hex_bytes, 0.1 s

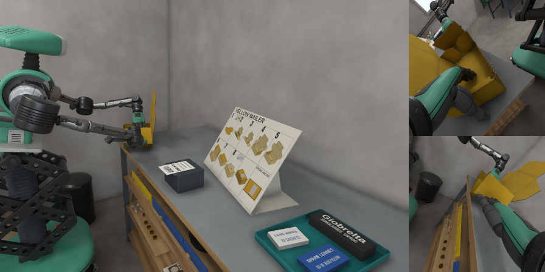R -313 433 1020, -7 96 28, -23 -28 93, 31, tips 56 104 74, 27 144 97, 4 156 98, -17 145 98, -40 123 85. L -402 426 1373, 0 100 1, -26 -1 96, 96, tips 16 9 123, 21 -106 124, 4 -104 125, -13 -107 122, -28 -103 103. Base. Camera 1224, 1 29 96, 100 -4 0

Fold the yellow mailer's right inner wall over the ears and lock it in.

800800800800800800B0D8008008008008008008017F980C8008008008008008008008008008008008000008008008008008008007F77F07FE800800800800800800800800800
